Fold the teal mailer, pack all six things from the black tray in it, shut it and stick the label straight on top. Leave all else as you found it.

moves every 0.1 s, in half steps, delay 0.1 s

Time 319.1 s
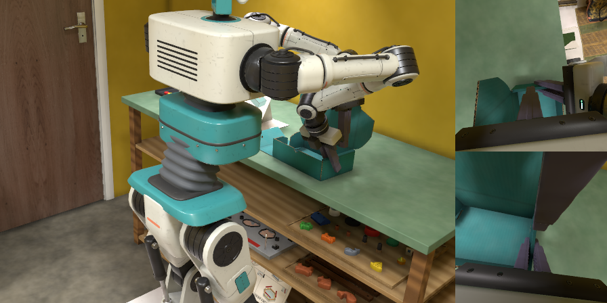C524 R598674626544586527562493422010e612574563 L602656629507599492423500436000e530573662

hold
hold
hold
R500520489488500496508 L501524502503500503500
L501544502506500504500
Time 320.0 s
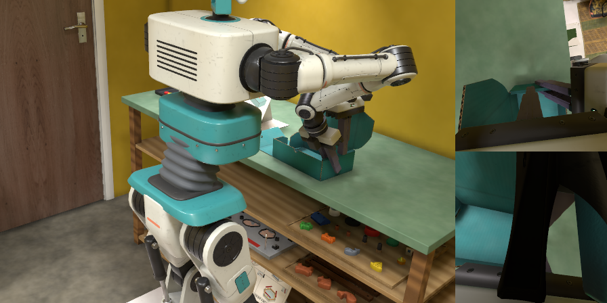C524 R597674626545586525562490422012e612574565 L602662629505600495423500436000e531577659

R500512494494500500508 L501534502
L500534504
R502510493 L498534505
L496534506
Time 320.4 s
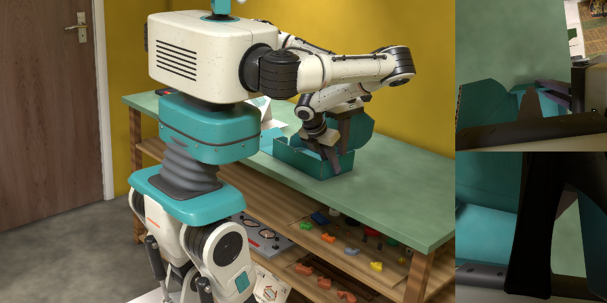C524 R597675626546586525562489422014e611575565 L602662629505600495423500436000e531577660

L496536508
L495536508
L495538508
hold
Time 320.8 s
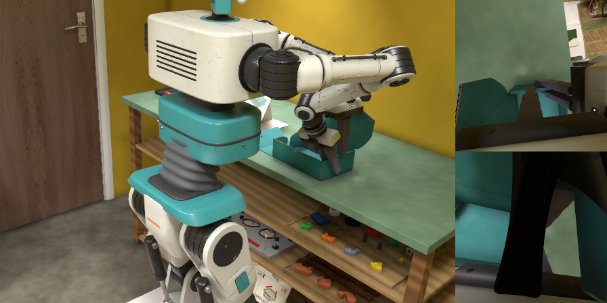C524 R597675626545585525562490422013e611575565 L602662629506600494423500436000e531577661

L495540508
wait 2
R502508493496500500516 L495506510501500502500e495494508
Re500502506 L492474514497500499500e488472524
L485446518e478460538
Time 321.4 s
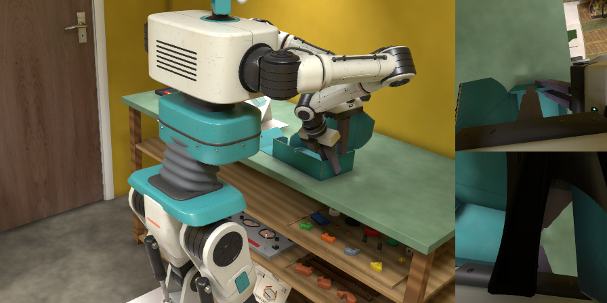C524 R597676626545586525562490423014e611575565 L601662630505600494423500436000e530577661

L478436521e479458536
L484462515e483474523
L495490504e494492507
Le501500497
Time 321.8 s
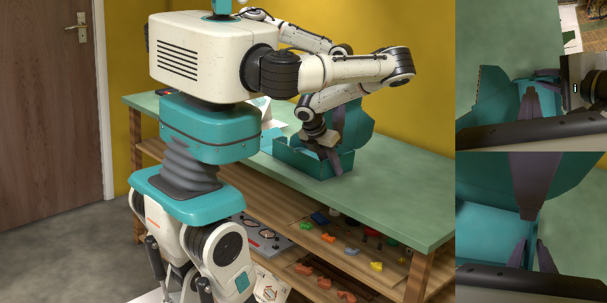C524 R597676625546586524562488423029e611575566 L598652634507599493423501436000e526569669

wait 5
R500502500
hold
L499502498
hold
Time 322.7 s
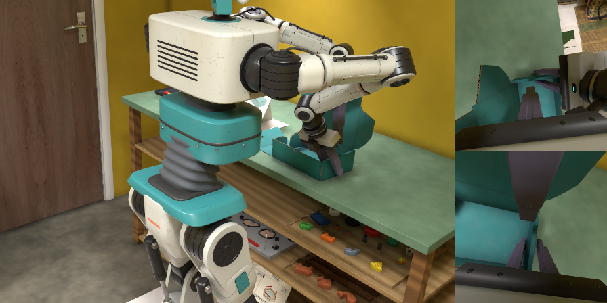C524 R597676625546586523562488423029e611575566 L598652634506600493423500436000e526569668

hold
hold
R494496500507502506497 L481496522498488501500
R487492500512504510500 L457490546499472503500
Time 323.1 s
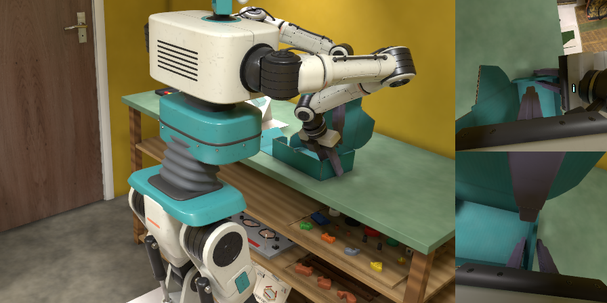C524 R597676625545586524562489423029e611575566 L597652634506600492424500436000e526569668

R489494500510504509500 L439486570499456503500e444470568
L425486584498448505500e429466573
R498500501500500500497 L419486592498444505500e420472573
L419488592498442505500e417472563
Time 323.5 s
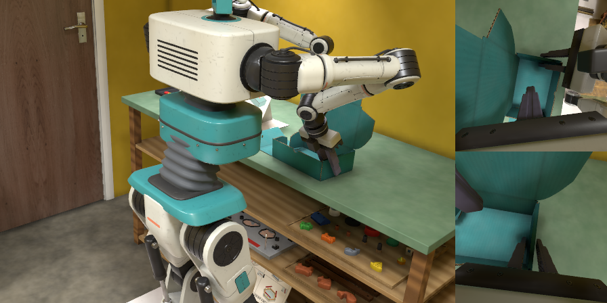C524 R596675625541587528561496421023e613575561 L583649650507600494450498414000e515564682

R500504500500500500497 L419490590498442505500
R502506499 L418494588496442508500
R502504499500500500497 L422508589496442508500
L427522589498442507500e426498532
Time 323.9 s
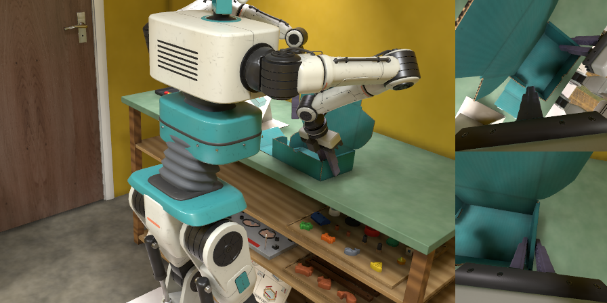C524 R596676625541587528561496421017e613576562 L566647669506600494492495400000e495559695

R499500498500500500497 L430536588498442507500e433502525
L433544585498442507500
R500502500500500500497 L435554582500444506500
L439556576500446504500
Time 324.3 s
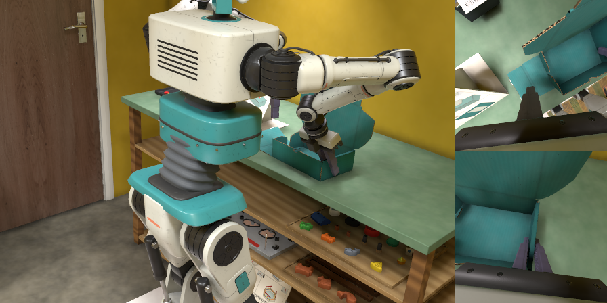C524 R596676625541587528561496421012e613576561 L549657691504600495541494409000e477562702

R500500500500500500497 L450544561500456504500
L463530544499470503500e474510505
L481516524501486502500
R500502500499500498497
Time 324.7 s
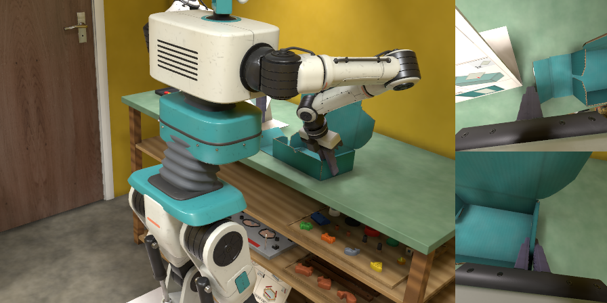C524 R596676625541587528561497421009e613576561 L541665700503600495561494421000e471565704

hold
L500500500500500500500
L500504500
L504526499
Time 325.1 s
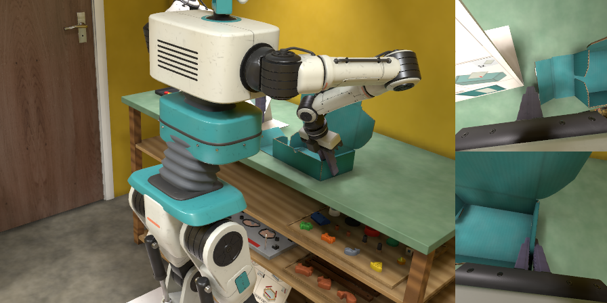C524 R595676625541587529561498421009e613576561 L541665701503600495562495421000e471565704

L509550496
L514556493500502500500
L516544485
L519508478
